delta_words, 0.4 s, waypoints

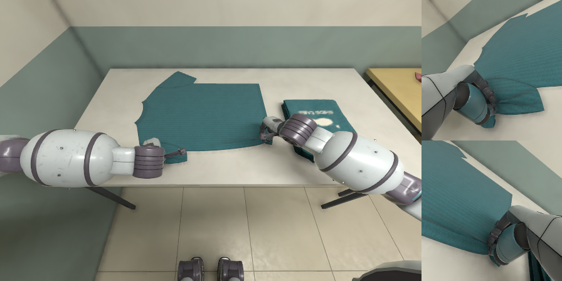R 254 617 426, 1 100 2, 0 -2 100, 0, tips 23 55 149, 29 70 153, 6 69 152. L -215 617 315, -1 100 3, 51 3 -86, 0, tips 23 -53 149, 29 -72 153, 6 -68 151. Base. Head 0 56. Camera 1437, 0 83 56, 100 0 0

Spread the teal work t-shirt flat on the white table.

R right 1 down 2 away 3 tipaway 0t501513495i500487495m500496499 L left 2 down 1 away 4t501487495i500514495m500504499 B500500500 E501500
